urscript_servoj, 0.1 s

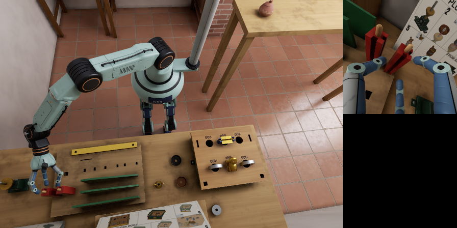R joints 60 65 64 -95 -53 149, 514 -557 927, 85 2 -52, 3 -100 0, 68, tips 0 -42 147, 36 21 147, -36 21 147. Torso joints 302. Base. Camera 655 -81 1870, -42 12 -90, 13 99 7
servoj([1.0486, 1.1273, 1.1133, -1.6597, -0.9215, 2.6075])
rq_move(133)
set_thumb([0.000, -0.042, 0.147])
set_index([0.036, 0.021, 0.147])
set_middle([-0.036, 0.021, 0.147])
set_torso([0.302])
set_base([0.000, 0.000, 0.0000])

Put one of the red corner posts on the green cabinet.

servoj([1.0376, 1.1369, 1.1029, -1.6445, -0.9076, 2.6012])
set_index([0.037, 0.021, 0.147])
set_middle([-0.036, 0.021, 0.146])
set_base([0.000, 0.000, -0.0003])
